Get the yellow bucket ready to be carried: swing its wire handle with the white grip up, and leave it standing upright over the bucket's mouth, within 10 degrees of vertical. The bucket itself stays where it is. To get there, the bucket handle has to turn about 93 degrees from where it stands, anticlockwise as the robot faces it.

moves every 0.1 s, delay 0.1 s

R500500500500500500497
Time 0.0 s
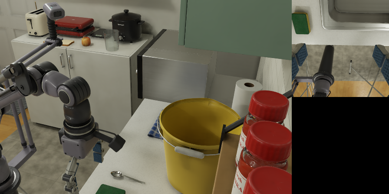C531 R461625371499600499467499406106

R503501502502501498500
R507502506504502496490
R514504511508503493500
R522506517513505489491
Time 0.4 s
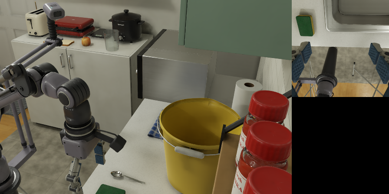C531 R463625373503600504465504406095

R528508520517506485500
R531508522518507483491
R533508523519508483500
R533508524520508483490
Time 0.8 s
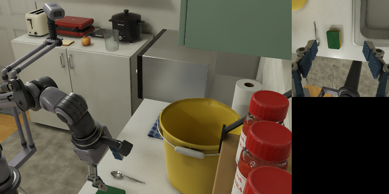C531 R475629382525593526461534415078

R533508524520507483500
R533507524519507482492
R532507524519507483500
R532507523519507483500
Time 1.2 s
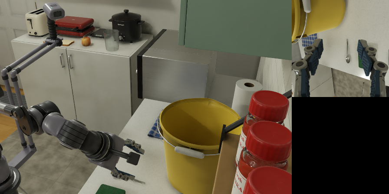C531 R489632393550573546465566433060

R531506522519507483500
R531506523519507483500
R528506521517507485500
R525506519515507486500
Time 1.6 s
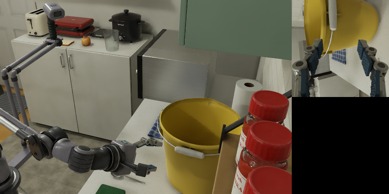C531 R503635402570544557478588458060

R520505515512505489500
R514503510509503492500
R508502505505502496500
hold
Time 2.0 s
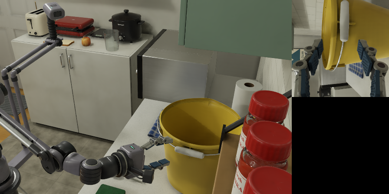C531 R510637408578524557490596475060

hold
R501500501
R506501508
R511503514
R515504516
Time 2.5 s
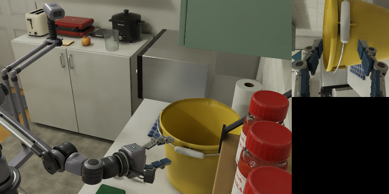C531 R512637409579523557490596475060

R515504515
R512503511
R508502507
R504501503
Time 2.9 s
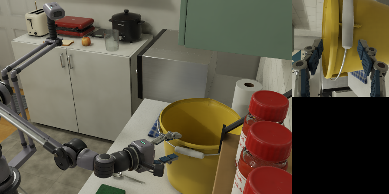C531 R517639416579523557490596475060

hold
hold
R501495500
R501488500
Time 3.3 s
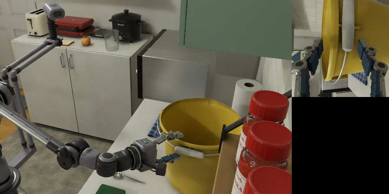C531 R518639416579523557490596475060

R500482500
R499478499500500500495
R499475499
R500473501500500499486
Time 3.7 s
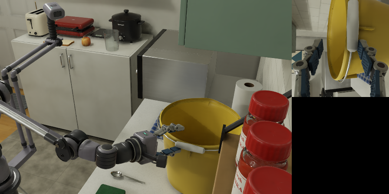C531 R518631416579524557489596475056

R501472505
R503471511500500500491
R505471516
R508473519499500500494
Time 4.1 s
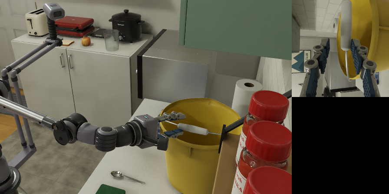C531 R519619419579524557489596475037

R511475524498500500500
R512478528496500501495
R513481531494500502500
R514485531493500503500
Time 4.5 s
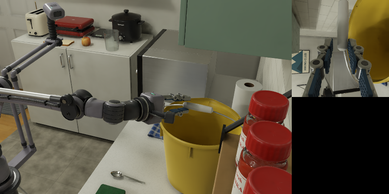C531 R525607432578529556487594469026

R515488531493500503500
R515491530493500502500
R513495526494500502500
R510497521495500502500
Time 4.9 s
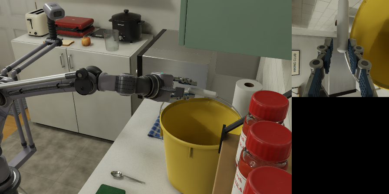C531 R530603443577537553484590460026

R507498515497500501500
R505499510498500500500
R503500505
hold
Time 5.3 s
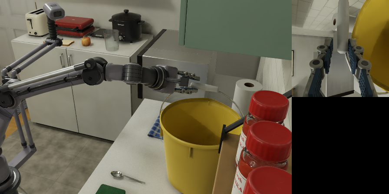C531 R533603449576541551482588456026

hold
hold
R499500499500500500519
R498500499500500500540
R495498496500500500540
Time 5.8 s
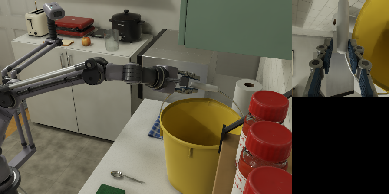C531 R532603449576541551483588456044

R490494493500500500540
R481490488500500500528
R475487484500500500525
R471486481
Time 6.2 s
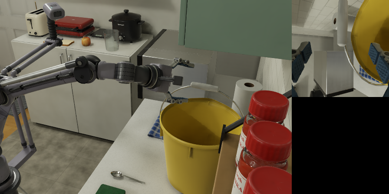C531 R527600445576541551483588456098

R470485480
R475487484
R481490489
R490495494
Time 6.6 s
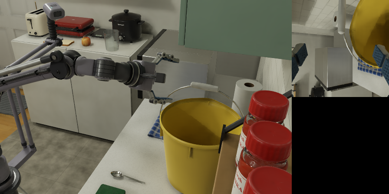C531 R515594438576541551483588456106

hold
R500500500
hold
hold
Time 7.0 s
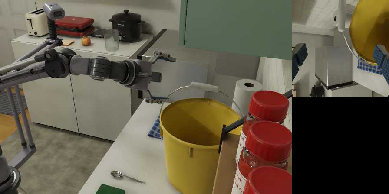C531 R514593437576541551483588456106

hold
hold
hold
hold
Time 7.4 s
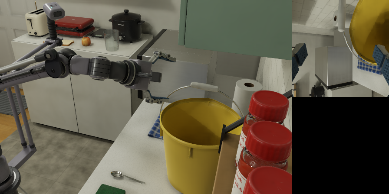C531 R514593437576541551483588456106

hold
hold
hold
hold
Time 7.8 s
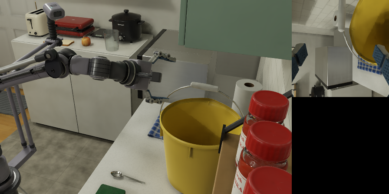C531 R514593437576541551483588456106

done
